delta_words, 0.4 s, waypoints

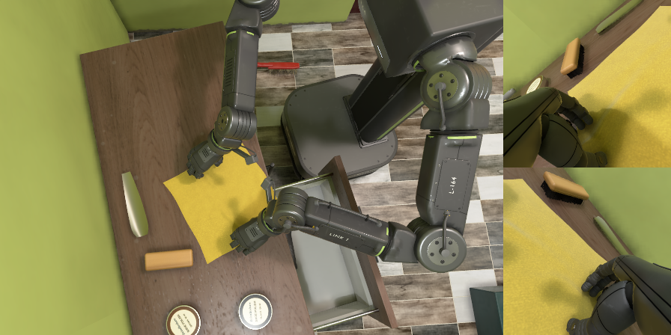R -101 907 199, 0 100 0, -85 0 -52, 38, tips 13 16 104, 17 65 105, 3 67 105, -10 64 102, -23 65 92. L -1 907 36, 0 100 0, 86 1 52, 37, tips 12 -15 104, 18 -64 105, 3 -67 105, -10 -63 102, -23 -65 92. Camera 1719, 1 98 22, 100 -1 0

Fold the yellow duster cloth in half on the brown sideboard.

R right 6 down 4 away 4 tipaway 0 close 25t500516497i500489498m500492500r500493500l500493500 L right 5 down 3 away 3 tipaway 0 close 24t501485497i500510498m500508499r500506500l500506500
